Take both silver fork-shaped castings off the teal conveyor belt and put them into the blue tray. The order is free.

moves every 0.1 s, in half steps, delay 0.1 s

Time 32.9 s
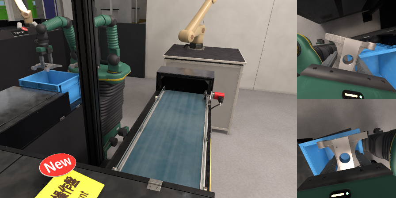C524 R316615642500600501532499595067e333541721 L385612641500600499432499427067e426535709

R499504458498498502500
R500498482
hold
hold
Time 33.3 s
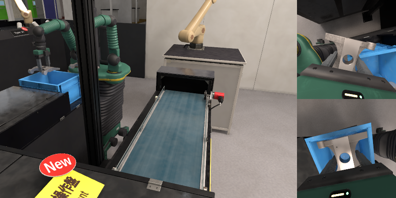C524 R315617633500600501530499595067e332547710 L385612641500600500432500427067e426535709

hold
hold
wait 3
R500490504
hold
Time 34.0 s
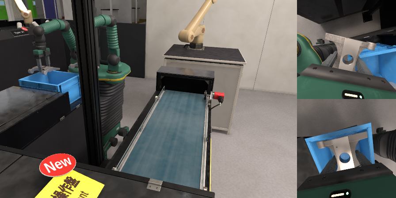C524 R315617634500600500530500595067e332547711 L385612641500600500432499427067e426535709

hold
hold
R500518504498500500500
R500546504
R500572506500502500500
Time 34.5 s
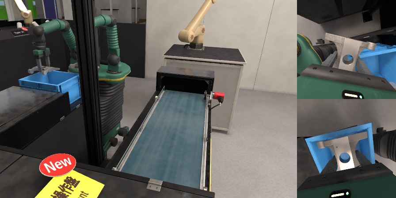C524 R315618633500600500530500595067e332547711 L385612641500600500432499427067e426535709

R502584506
R502592504
R502592502
R500592502
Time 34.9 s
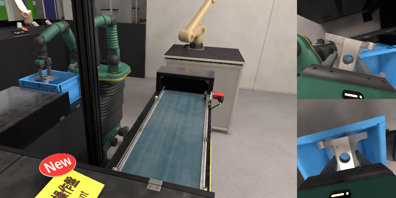C524 R315637634500600500531500595067e332549708 L385612641500600500432499427067e426535709

R498588504
R498572504498500500500
R502552504
R502534504
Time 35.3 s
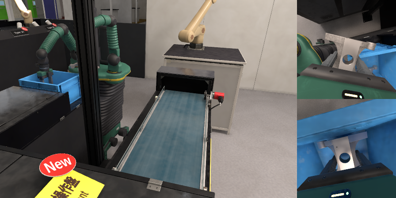C524 R315657633500600500531500595067e331553702 L385612641500600500432499427067e426535709

R502526504
R502522504
R502518504
R502508506
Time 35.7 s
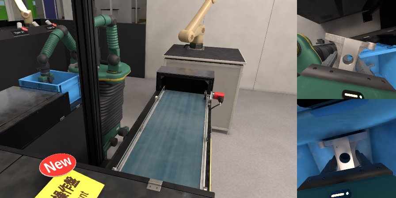C524 R315665633500600500531500595067e330556699 L385612641500600499432499427067e426535709

hold
R500496504
hold
hold
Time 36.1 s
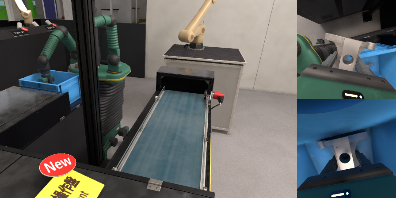C524 R315667634500600501531499595067e330556698 L385612641500600499432499427067e426535709

R500492502500500500500
hold
hold
hold
R500496504500500500521
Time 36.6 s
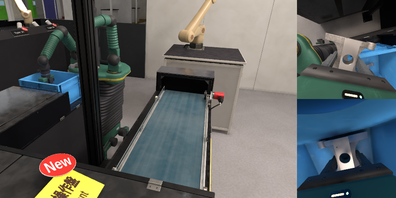C524 R315667634500600501531499595067e330556698 L385612641500600500432499427067e426535709

hold
hold
hold
R502490502498500500500
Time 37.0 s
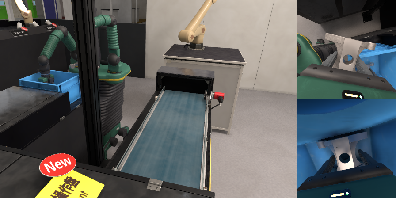C524 R315667634500600501531499595088e330556698 L385612641500600499432499427067e426535709

R502468502
R500442502
R498416502
R498398500
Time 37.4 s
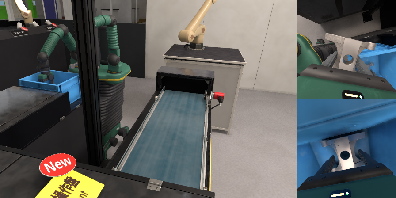C524 R315659634500600500531500595088e331554701 L385612641500600500432499427067e426535709

R498388502
R500384504 L494492498500498500500
R500384508 L476494487500492500500
R498386510 L455496473500486500500
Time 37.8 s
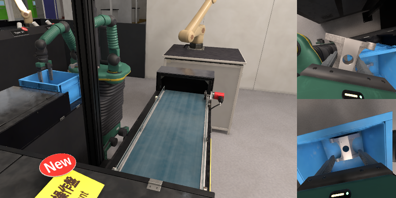C524 R315636634500600499531501595088e332549708 L385611641500600500433500426067e426535708

R492388514 L435500458498480500500
R483398528 L421504452498476500500
R469422557 L415504450498474502500
R458448585 L415502450498474502500
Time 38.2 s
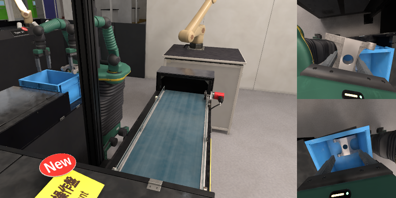C524 R313615637500600499531501595088e332545713 L371613631501600500445501417067e417537697

R452468601 L415500454498474502500
R451480605 L417502456498476502500
R451486603 L423506458498478502500
R460486591 L437508460498482502500
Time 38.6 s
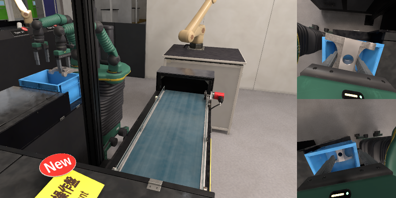C524 R303609657500600499531501595088e332538729 L354615621501600500461501408067e404545684

R470488569 L453504471498488502500
R483492546 L472500481498492502500
R493496524 L490496492
hold
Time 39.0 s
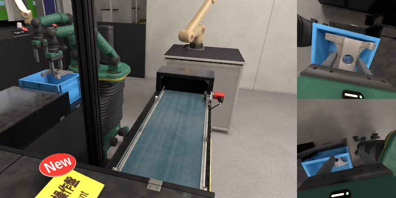C524 R297608669500600499531501595088e333536739 L344618615500600500469500405067e395553675

hold
hold
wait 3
R502496500 L504492502
hold
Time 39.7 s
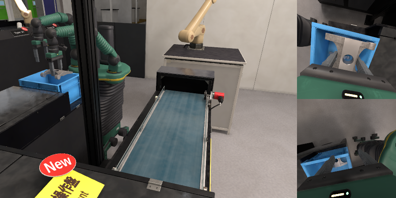C524 R297608669500600500531500595088e333536739 L344618615500600500469500405067e395553675

hold
hold
L504516502
L504544502
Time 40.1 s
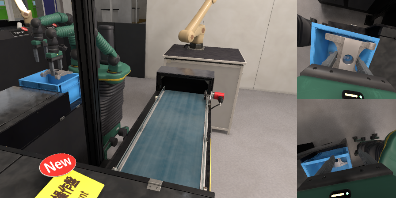C524 R297608669500600500531500595088e333536739 L344618615500600500469500405067e395553675

L502572502
L500586502
L500594504
L500594506
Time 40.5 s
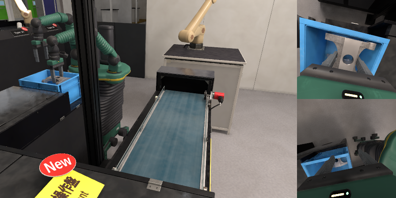C524 R297608669500600500531500595088e333536739 L344632615500600500469500405067e394554675

L502592506
L504586506
L504570504
L502552504
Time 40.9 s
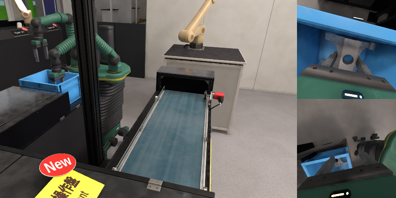C524 R297608669500600500531500595088e333536739 L344653615500600500469500405067e392558672

L502536502
L502528502
L502522502
L504518502
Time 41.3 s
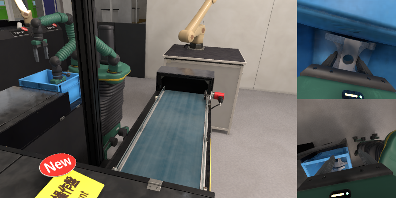C524 R297608669500600500531500595088e333536739 L344664615500600500469500405067e389561670

L504508502
hold
R504498502
hold
